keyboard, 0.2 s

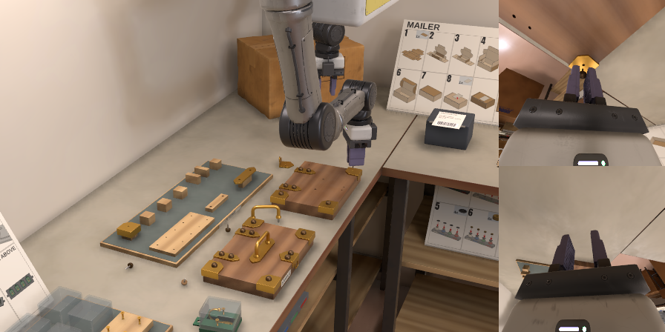R 214 701 1992, 0 100 0, 100 0 4, 30. L 266 783 1689, 0 100 -3, -9 3 100, 11. Base. Camera 1648, 0 43 90, 100 1 0

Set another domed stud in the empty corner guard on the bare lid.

L> f8 k2 x4
